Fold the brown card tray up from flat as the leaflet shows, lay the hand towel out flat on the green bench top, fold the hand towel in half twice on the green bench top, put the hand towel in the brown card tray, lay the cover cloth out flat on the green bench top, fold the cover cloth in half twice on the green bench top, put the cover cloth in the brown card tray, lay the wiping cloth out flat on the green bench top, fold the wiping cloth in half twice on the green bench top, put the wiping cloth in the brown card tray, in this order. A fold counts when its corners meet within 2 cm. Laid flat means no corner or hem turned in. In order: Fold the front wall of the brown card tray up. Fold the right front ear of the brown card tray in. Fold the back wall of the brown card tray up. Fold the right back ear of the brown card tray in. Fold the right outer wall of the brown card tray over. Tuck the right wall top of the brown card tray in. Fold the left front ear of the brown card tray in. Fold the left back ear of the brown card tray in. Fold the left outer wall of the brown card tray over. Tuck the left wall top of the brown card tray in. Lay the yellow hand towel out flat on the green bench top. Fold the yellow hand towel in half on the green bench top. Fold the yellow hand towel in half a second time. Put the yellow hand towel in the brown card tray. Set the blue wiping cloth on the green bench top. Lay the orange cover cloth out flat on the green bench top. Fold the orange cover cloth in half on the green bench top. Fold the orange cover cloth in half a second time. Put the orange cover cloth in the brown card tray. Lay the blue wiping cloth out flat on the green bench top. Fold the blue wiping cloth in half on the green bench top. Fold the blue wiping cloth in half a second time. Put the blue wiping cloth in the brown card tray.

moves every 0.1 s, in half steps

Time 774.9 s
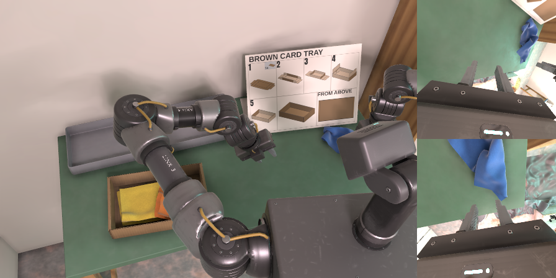C552 R625767449500600500597500525040e674674423 L542760436546587520587452512040e452682409

L500500500
R500502500500498500503
R495516503500494500500
R488532508500488500497
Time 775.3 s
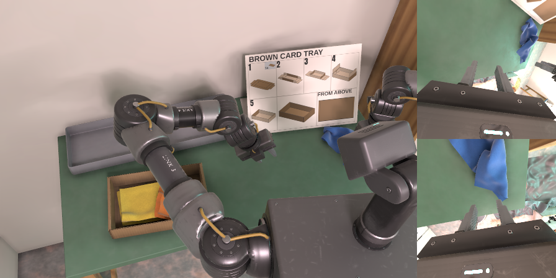C552 R624769449500600500596500528043e674675423 L542760436546587520587452512040e452682409

R478554513500482500500
R473570519501476498493
R469580518501474498500
R471578518501474498500
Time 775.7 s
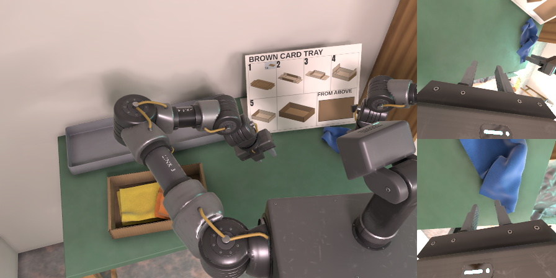C552 R619783452501600500590499543036e667683427 L542760436546587520587452512040e452682409

R478564513501478498500
R484546510503484500500
R490524505
R497510500500496500503
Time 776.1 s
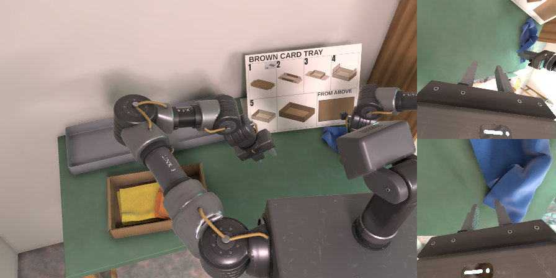C552 R616791454502600501586498552036e661690429 L542760436546587520587452512040e452682409

hold
R501498498500500500500
R500498500500502500496
hold
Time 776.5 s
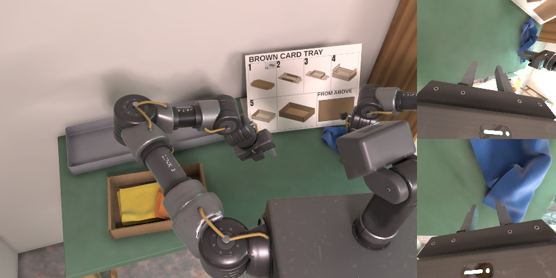C552 R616791454502600501586498552035e661690429 L542760436546587520587452512040e452682409

R500500500500500500500
hold
hold
R501508498500504500500e497498500
R503518497501506498500
